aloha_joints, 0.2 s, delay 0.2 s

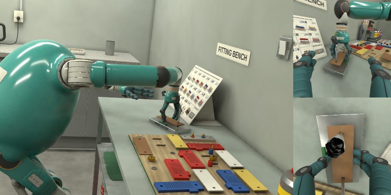R joints 112 45 -81 65 94 -84 40, 636 -130 42, 0 0 -100, 100 9 0, 52, tips 0 -35 146, 12 34 146, -12 34 147. L joints 73 66 -59 111 14 6 145, 559 19 129, 42 -90 -8, -91 -42 0, 126, tips 0 75 145, 12 -74 147, -12 -74 147. Torso joints 366. Base. Camera -479 -1547 583, 54 80 -24, 84 -53 11
[1.272, 1.158, -1.025, 1.929, 0.252, 0.107, 2.534, 1.00, 0.000, 0.075, 0.145, 0.012, -0.074, 0.147, -0.012, -0.074, 0.147, 1.959, 0.778, -1.406, 1.132, 1.636, -1.465, 0.691, 0.41, 0.000, -0.035, 0.146, 0.012, 0.034, 0.146, -0.012, 0.034, 0.147, 0.366, 0.000, 0.000, 0.000]

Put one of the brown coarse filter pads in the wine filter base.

[1.272, 1.158, -1.025, 1.929, 0.252, 0.107, 2.534, 1.00, 0.000, 0.075, 0.145, 0.012, -0.074, 0.147, -0.012, -0.074, 0.147, 1.960, 0.778, -1.406, 1.133, 1.636, -1.466, 0.691, 0.53, 0.000, -0.044, 0.146, 0.012, 0.042, 0.147, -0.012, 0.042, 0.147, 0.366, 0.000, 0.000, 0.000]
